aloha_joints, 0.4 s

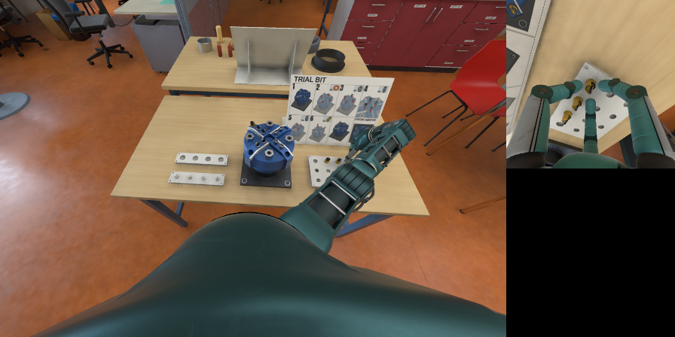R joints 55 61 38 30 -73 129, 484 -481 52, 0 0 -100, -99 10 0, 30, tips 0 -23 152, 20 11 152, -20 11 152. Torso joints 537. Camera 98 -7 657, 52 -5 -85, -9 -100 0
[0.956, 1.066, 0.658, 0.529, -1.265, 2.248, 0.20, 0.000, -0.023, 0.152, 0.020, 0.011, 0.152, -0.020, 0.011, 0.152, 0.537]

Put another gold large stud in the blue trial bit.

[0.955, 1.074, 0.577, 0.543, -1.200, 2.209, 0.20, 0.000, -0.023, 0.152, 0.020, 0.011, 0.152, -0.020, 0.011, 0.152, 0.537]
